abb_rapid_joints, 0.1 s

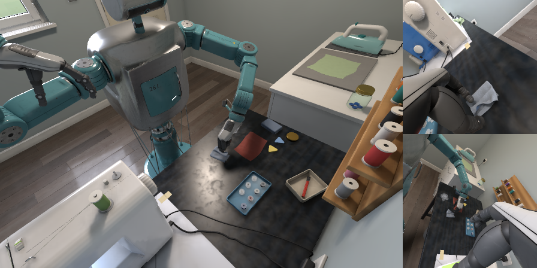R joints 86 75 -11 109 127 -115 -6, 310 -360 452, 0 0 -100, 50 87 0, 96, tips 15 -12 123, 21 106 124, 4 106 125. L joints 82 30 -92 91 91 -45 -29, 497 33 45, 0 0 -100, -13 99 0, 18, tips 15 -23 125, 15 -70 126, 6 -43 74. Torso joints 241. Camera 841 -398 693, -53 46 -71, 72 69 -9
T_ROB_R: MoveAbsJ [86.4,75.0,-10.6,108.7,126.9,-115.4,-5.7], vmax, fine, tool0;
T_ROB_R: g_MoveTo 96.0;
T_ROB_R: Set_thumb [15.0,-12.1,123.1];
T_ROB_R: Set_index [21.2,105.7,124.2];
T_ROB_R: Set_middle [4.1,106.4,125.3];
T_ROB_L: MoveAbsJ [82.3,30.0,-92.0,90.5,90.6,-45.1,-28.6], vmax, fine, tool0;
T_ROB_L: g_MoveTo 18.3;
T_ROB_L: Set_thumb [15.1,-23.5,124.6];
T_ROB_L: Set_index [14.8,-70.4,125.9];
T_ROB_L: Set_middle [6.2,-43.2,73.9];
Set_torso [240.6];

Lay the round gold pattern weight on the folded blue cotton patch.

T_ROB_R: Set_thumb [15.0,-12.0,123.1];
T_ROB_R: Set_index [21.2,105.6,124.3];
T_ROB_R: Set_middle [4.0,106.3,125.3];
T_ROB_L: MoveAbsJ [81.3,31.0,-92.7,91.9,89.2,-44.0,-27.4], vmax, fine, tool0;
T_ROB_L: g_MoveTo 18.1;
T_ROB_L: Set_thumb [15.1,-23.6,124.6];
T_ROB_L: Set_index [15.4,-70.7,125.7];
T_ROB_L: Set_middle [6.1,-43.4,74.2];
